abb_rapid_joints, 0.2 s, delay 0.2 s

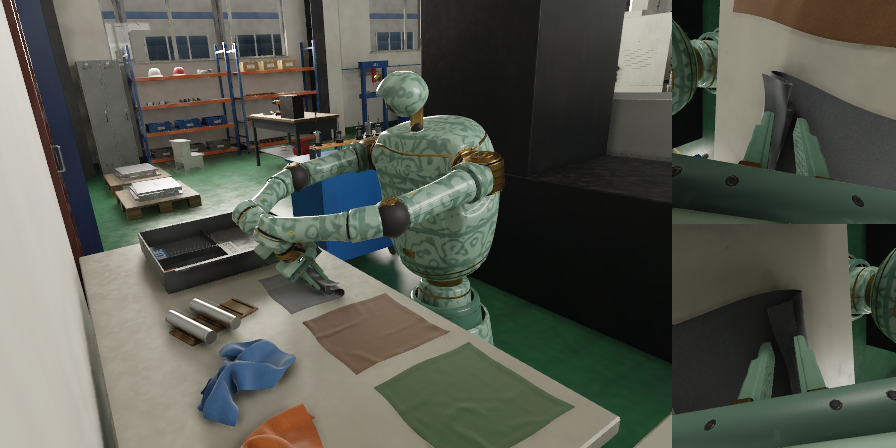R joints 98 7 -95 50 -118 136 84, 528 -80 45, -57 0 -82, -82 0 57, 22. L joints 94 5 -85 48 162 -145 15, 527 69 45, -57 0 -82, 82 0 -57, 22. Torso joints 216. Base. Camera 1020 1025 570, -48 -82 -32, -85 52 -7
T_ROB_R: MoveAbsJ [97.9,7.5,-94.8,50.3,-118.4,136.3,83.7], vmax, fine, tool0;
T_ROB_R: g_MoveTo 22.4;
T_ROB_L: MoveAbsJ [93.7,5.4,-85.0,48.2,162.0,-145.3,14.7], vmax, fine, tool0;
T_ROB_L: g_MoveTo 22.4;
Set_torso [215.8];
Set_base [0.0,0.0,0.0];

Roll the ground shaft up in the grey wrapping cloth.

T_ROB_R: MoveAbsJ [100.0,6.0,-96.1,46.9,-118.5,137.5,80.9], vmax, fine, tool0;
T_ROB_L: MoveAbsJ [93.4,4.1,-78.9,45.8,162.0,-152.6,19.7], vmax, fine, tool0;
